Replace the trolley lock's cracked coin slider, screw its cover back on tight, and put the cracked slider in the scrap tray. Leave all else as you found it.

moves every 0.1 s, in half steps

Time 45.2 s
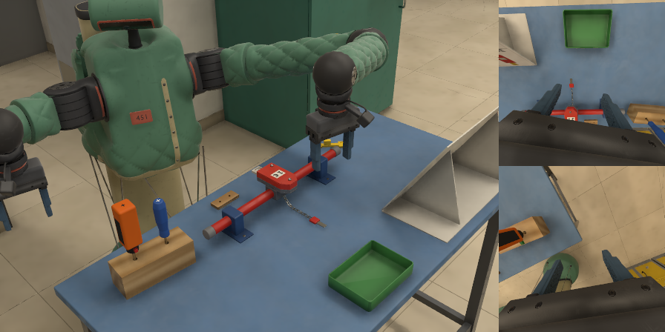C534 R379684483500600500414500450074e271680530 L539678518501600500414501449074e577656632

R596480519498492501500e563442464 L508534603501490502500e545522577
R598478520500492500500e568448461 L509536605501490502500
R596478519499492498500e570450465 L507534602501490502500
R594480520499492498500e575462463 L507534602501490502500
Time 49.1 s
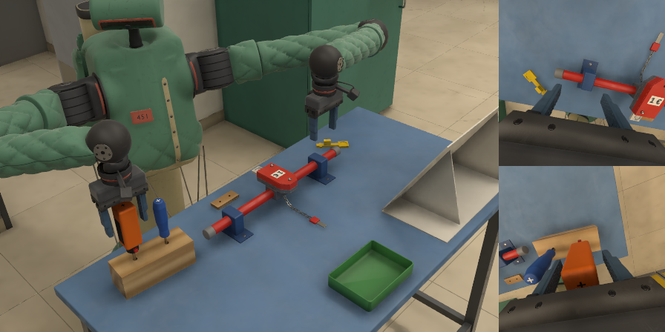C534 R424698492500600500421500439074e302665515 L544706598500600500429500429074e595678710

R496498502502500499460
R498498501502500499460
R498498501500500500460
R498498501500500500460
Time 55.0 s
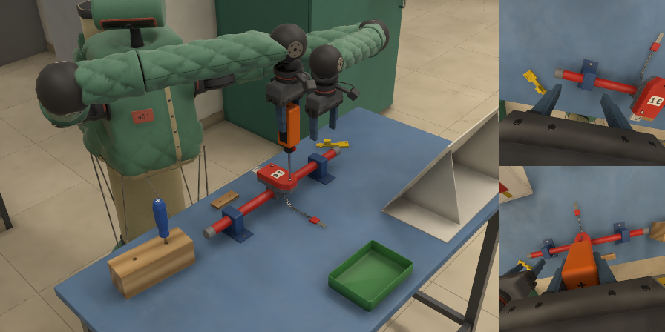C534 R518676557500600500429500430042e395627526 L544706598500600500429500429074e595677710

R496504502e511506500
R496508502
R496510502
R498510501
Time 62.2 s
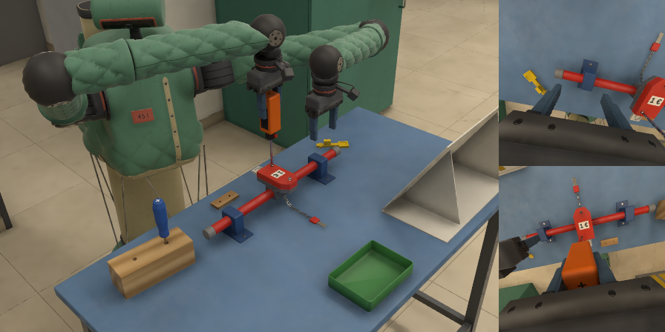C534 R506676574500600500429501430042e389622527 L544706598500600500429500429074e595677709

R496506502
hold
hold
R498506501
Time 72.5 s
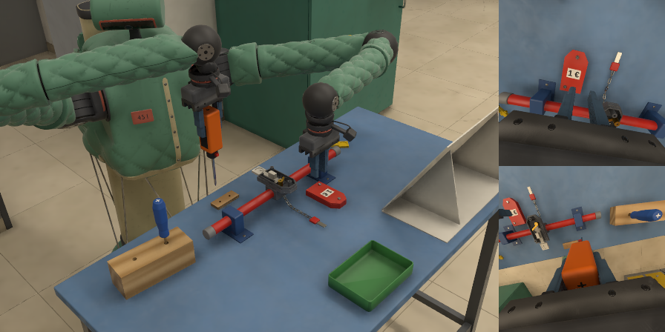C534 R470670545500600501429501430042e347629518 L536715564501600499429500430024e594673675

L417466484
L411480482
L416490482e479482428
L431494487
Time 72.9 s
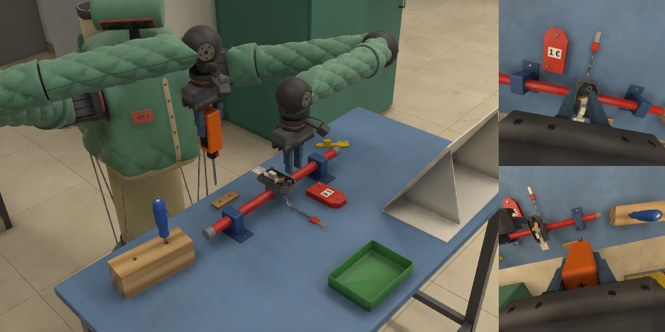C534 R470670545500600501429501430042e347628518 L519711560500600500429500430024e591669662

L448494492
L475498498
L491498500
hold
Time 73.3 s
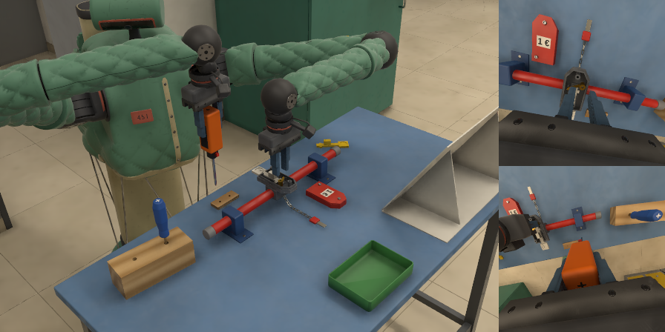C534 R470670545500600501429501430042e347628518 L512711558500600499429500430024e590668657

hold
hold
hold
hold
hold
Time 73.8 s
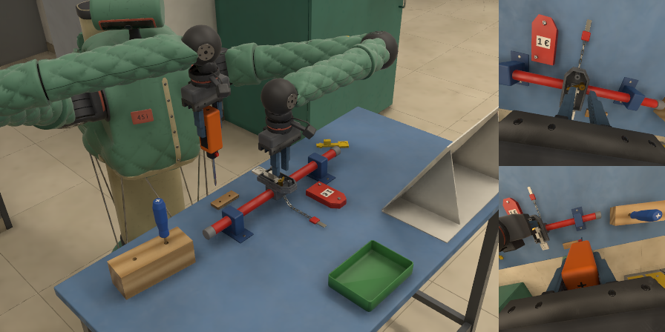C534 R470670545500600501429501430042e347628518 L512711558500600499429500430024e590668657

L496514502
L494532501502500499500
L496534500
L496524500
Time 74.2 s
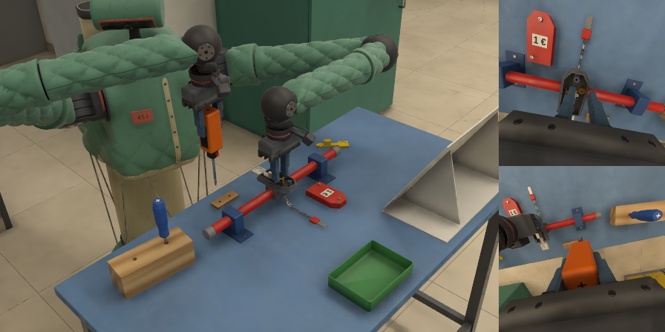C534 R470670545500600501429501430042e347628518 L512716558500600500429500430024e590670656

L496516502
L498510501
L498504501
hold
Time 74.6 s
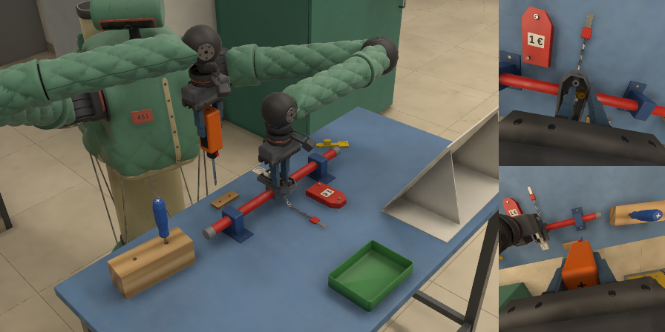C534 R470670545500600501429501430042e347628518 L512719558500600500429500430024e590672656

hold
L496496502500500500476
hold
hold
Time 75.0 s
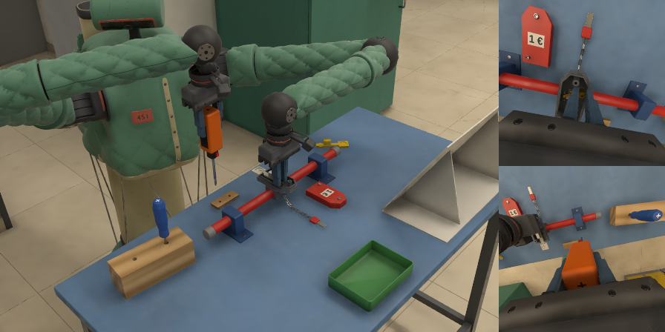C534 R470670545500600501429501430042e347628518 L512719558500600500429500430012e590672656

hold
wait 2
L498488501
L498478501
L499462503e497484497
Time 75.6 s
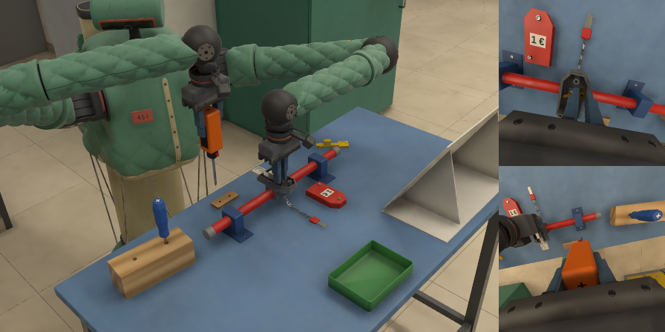C534 R470670545500600501429501430042e347628518 L512717558500600500429500430012e590671656

L500452509e496480502
L504458533e503488523
L511470561
L519484583
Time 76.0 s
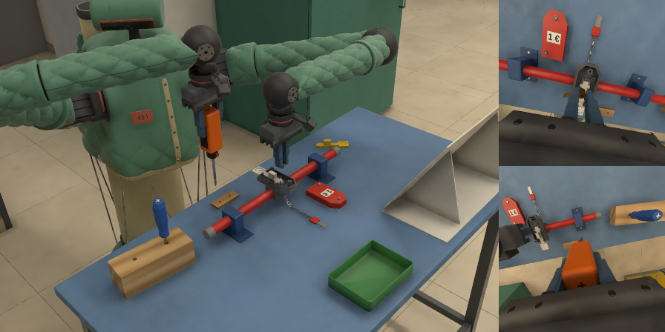C534 R470670545500600501429501430042e347628518 L514709567500600500429500430012e591668663

L522498595
L522508595
L521520591e514526588
L514548566e512530567
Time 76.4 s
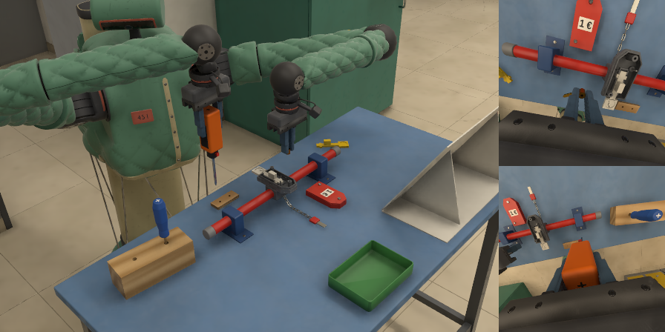C534 R470670545500600501429501430042e347629518 L519713587500600500429500430012e595672683

L507574541e509540540
L502586519e504538514
L499582507
L498564501
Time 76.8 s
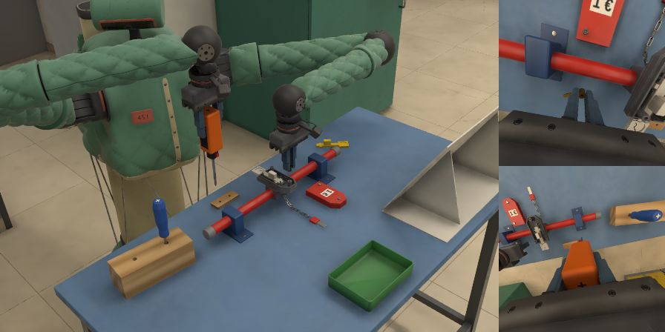C534 R470671545500600501429501430042e347629518 L520732591500600501429501430012e596680690

L496542502
L496524502
L496514502
hold
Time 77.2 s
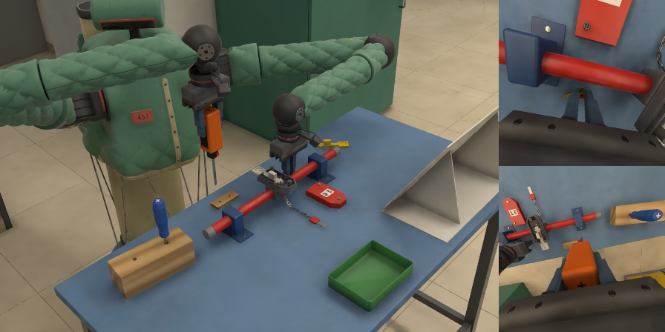C534 R470670545500600501429501430042e347629518 L520738591500600500429500430012e597683690

L498500501500500500515
L498498501500500500512
L498496501
hold
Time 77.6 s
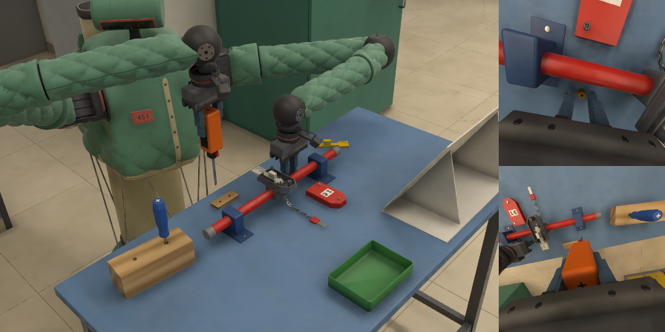C534 R470670545500600501429501430042e347629518 L520738591500600500429500430024e597683690

hold
hold
L498466501
L497434499500500500497e497474493
L495412498500500500507e495464489
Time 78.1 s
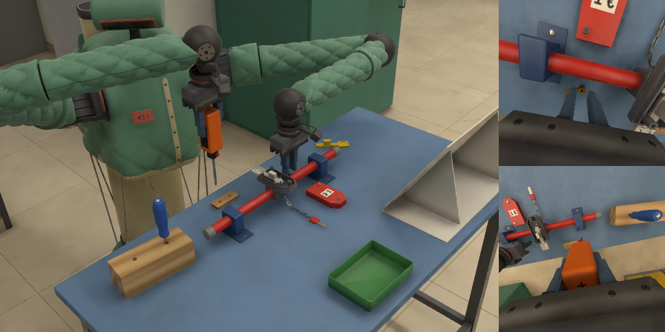C534 R470670545500600501429501430042e347629518 L520731591500600500429500430021e596680690

L492402492e496466480
L479414468e493462449
L464434444
L454460426
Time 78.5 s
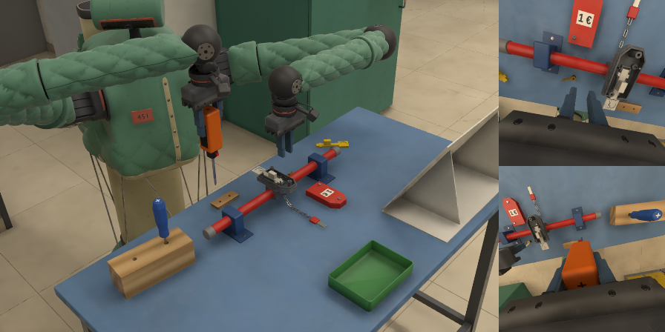C534 R470670545500600501429501430042e347629518 L516713584500600500429500430021e595671680

L452480421
L458490435
L469492455
L483494477
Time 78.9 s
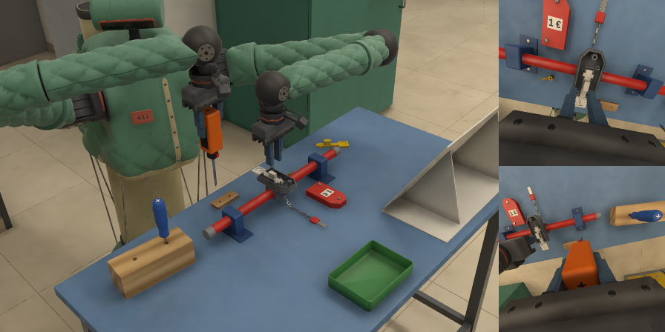C534 R470671545500600501429501430042e347628518 L508710569500600501429501430021e591668662

hold
hold
hold
hold
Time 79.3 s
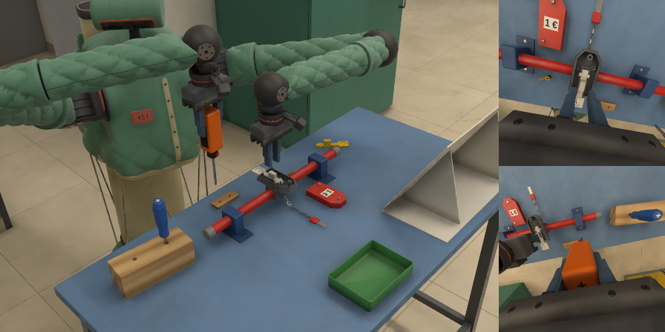C534 R470670545500600501429501430042e347628518 L507710568500600500429500430021e591668661

hold
hold
hold
L498516501e500506496
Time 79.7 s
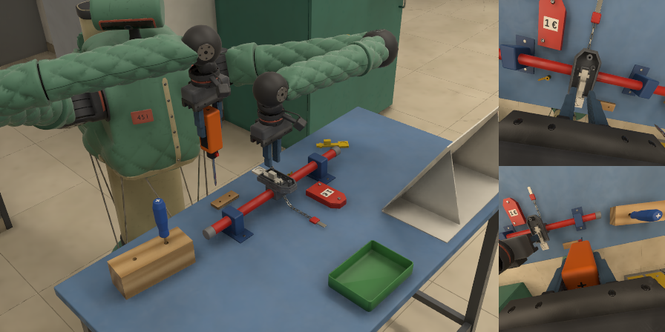C534 R470670545500600501429501430042e347628518 L507711568500600500429500430021e591668661

L498536501
L497536499
L497528499
L496518502
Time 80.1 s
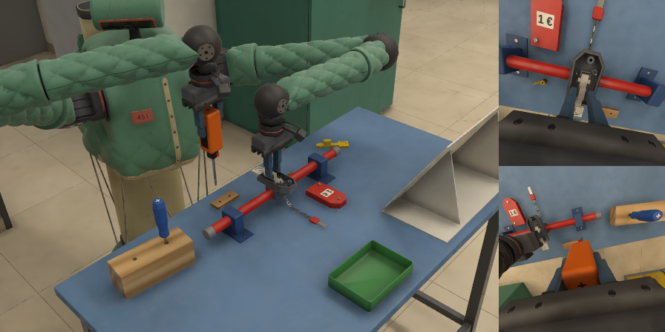C534 R470670545500600501429501430042e347628518 L507719568500600500429500430021e591671661

L497512503
hold
hold
L496496500497502499479
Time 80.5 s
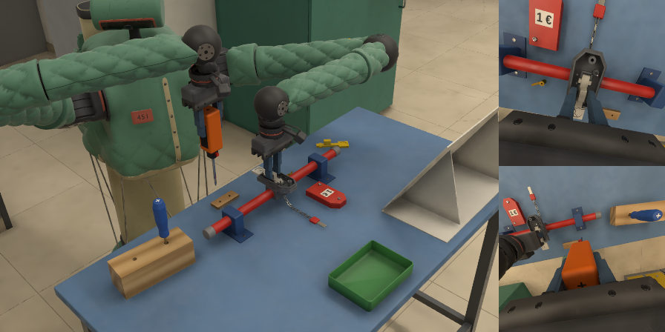C534 R470670545500600501429501430042e347628518 L507720568500600500429500430021e591672661

hold
L498498501500500500500
hold
hold
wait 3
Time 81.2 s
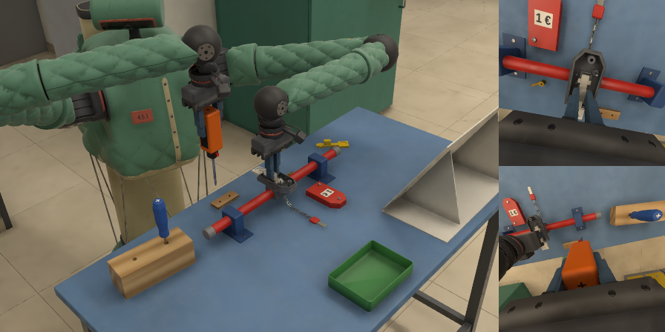C534 R470670545500600501429501430042e347628518 L507720568500600500428500430011e592672661

L498486501
L498474501
L497456499
L502446495500498500500e492476492
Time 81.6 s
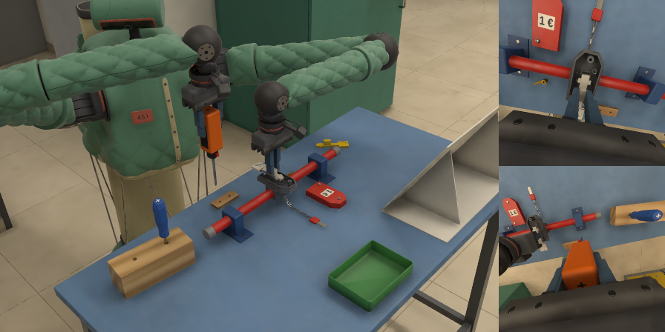C534 R470670545500600501429501430042e347628518 L507715568500600500428500430011e591670661

L515454474500484500500
L531468451500470500500
L547486429500460500500
L557494416499452498500e490500463
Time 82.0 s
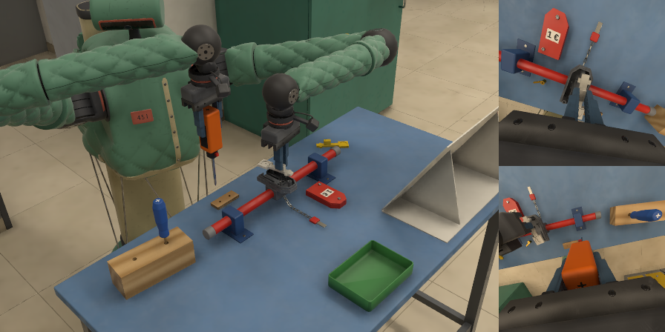C534 R470670545500600501429501430042e347629518 L514708558499600500444500417011e590667658

L560498413499450498500e486494458
L561496410499448498500
L558502413499448498500
L560506413497448499500
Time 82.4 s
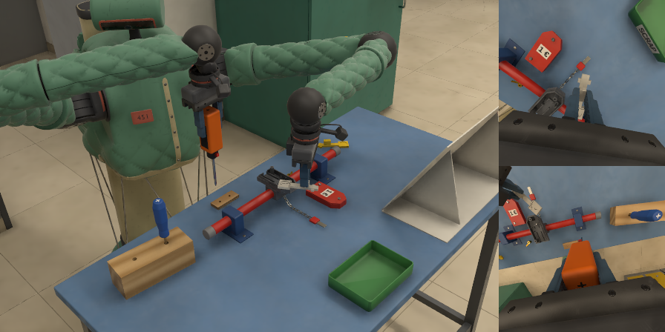C534 R470670545500600501429501430042e347628518 L528709538500600501480501402011e587665649

L560514413497448499500e480506445
L560520413499448498500e477504442
L557522411499448498500
L556524414499450498500
